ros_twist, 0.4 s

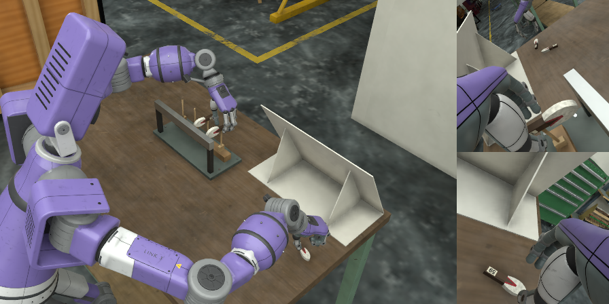R 646 -277 59, 2 0 -100, 100 -7 2, 39, tips 15 20 124, 24 74 125, 7 74 126, -10 40 66. L 603 203 150, -3 -2 -100, -27 96 -2, 32, tips 15 -23 124, 24 -70 125, 6 -70 125, -10 -41 66. Base. Camera 51 -948 1173, 33 67 -67, 90 -44 2

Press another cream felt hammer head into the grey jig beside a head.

right_twist: {linear: {x: -0.005, y: 0.000, z: -0.082}, angular: {x: 0.00, y: 0.00, z: -0.03}}
right_gripper: {position: 0.039}
right_thumb: {thumb_x: 0.000, thumb_y: 0.000, thumb_z: 0.000}
right_index: {index_x: 0.000, index_y: 0.000, index_z: 0.000}
right_middle: {middle_x: 0.000, middle_y: 0.000, middle_z: 0.000}
right_ring: {ring_x: 0.000, ring_y: 0.000, ring_z: 0.000}
left_twist: {linear: {x: 0.000, y: 0.000, z: 0.054}, angular: {x: 0.00, y: 0.00, z: 0.00}}
left_gripper: {position: 0.032}
left_thumb: {thumb_x: 0.000, thumb_y: 0.000, thumb_z: 0.000}
left_index: {index_x: 0.000, index_y: 0.000, index_z: 0.000}
left_middle: {middle_x: 0.000, middle_y: 0.000, middle_z: 0.000}
left_ring: {ring_x: 0.000, ring_y: 0.000, ring_z: 0.000}
cmd_vel: {linear: {x: 0.000, y: 0.000}, angular: {z: 0.000}}
